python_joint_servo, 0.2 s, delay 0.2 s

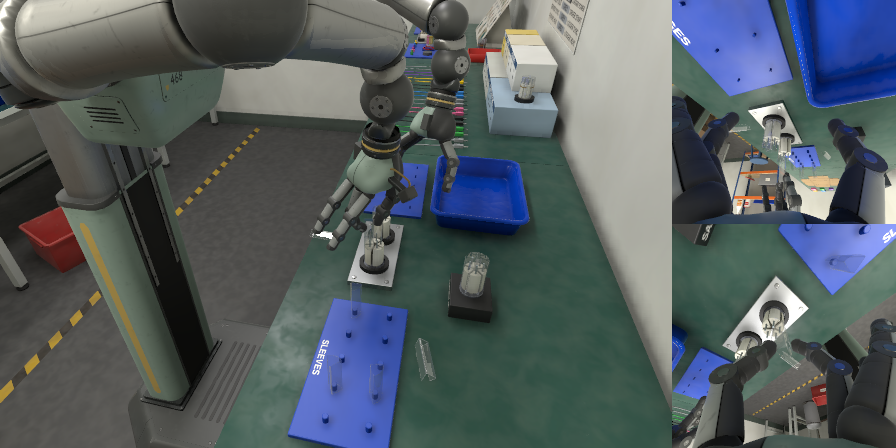R joints 105 21 -110 108 -68 14 -51, 457 -52 128, -10 7 -99, -68 -73 1, 15, tips 0 -17 145, 23 95 135, 0 15 147, -23 95 135. L joints 96 42 -107 94 -65 23 -59, 529 165 107, -15 -34 -93, 92 -39 0, 105, tips 0 62 145, 23 -102 129, 0 -61 147, -23 -102 129. Torso joints 730. Base. Camera 560 -671 568, -21 79 -58, 97 24 -3
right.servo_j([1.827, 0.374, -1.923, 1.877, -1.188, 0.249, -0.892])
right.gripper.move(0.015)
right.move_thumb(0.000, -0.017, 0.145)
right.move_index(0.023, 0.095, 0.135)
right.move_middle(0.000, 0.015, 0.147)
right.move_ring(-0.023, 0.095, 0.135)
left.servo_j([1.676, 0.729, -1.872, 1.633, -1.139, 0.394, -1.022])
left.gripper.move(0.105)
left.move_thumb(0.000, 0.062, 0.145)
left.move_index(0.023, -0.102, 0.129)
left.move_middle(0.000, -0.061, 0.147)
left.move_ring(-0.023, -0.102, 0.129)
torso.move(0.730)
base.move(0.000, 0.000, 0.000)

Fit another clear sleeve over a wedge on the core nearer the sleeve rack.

right.servo_j([1.834, 0.367, -1.937, 1.876, -1.174, 0.253, -0.888])
right.gripper.move(0.000)
right.move_thumb(0.000, -0.016, 0.144)
right.move_middle(0.000, 0.012, 0.145)
right.move_ring(-0.023, 0.094, 0.135)
left.servo_j([1.675, 0.729, -1.872, 1.633, -1.139, 0.393, -1.022])
left.gripper.move(0.106)
left.move_thumb(0.000, 0.063, 0.145)
